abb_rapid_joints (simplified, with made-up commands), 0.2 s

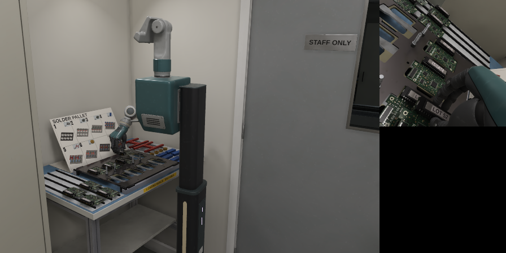R joints 12 51 -21 110 82 -74 -53, 417 -185 81, 0 0 -100, 18 98 0, 16, tips 15 30 124, 24 60 125, 6 61 125, -10 42 56, -22 42 51. Torso joints 808. Base. Camera -602 1187 669, 39 -89 -26, -91 -41 2
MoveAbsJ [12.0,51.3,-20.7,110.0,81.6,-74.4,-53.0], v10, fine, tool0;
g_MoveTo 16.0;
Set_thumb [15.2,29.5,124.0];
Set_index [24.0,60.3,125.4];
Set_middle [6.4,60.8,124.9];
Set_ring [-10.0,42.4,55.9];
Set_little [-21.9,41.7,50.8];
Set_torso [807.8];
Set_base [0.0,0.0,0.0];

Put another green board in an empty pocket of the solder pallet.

MoveAbsJ [3.2,57.8,-14.7,110.3,87.5,-71.4,-59.4], v300, fine, tool0;
g_MoveTo 1.1;
Set_thumb [17.1,46.1,119.2];
Set_index [22.8,51.3,122.6];
Set_middle [5.9,53.2,121.9];
Set_ring [-10.4,41.9,56.5];
Set_little [-21.3,41.9,51.4];
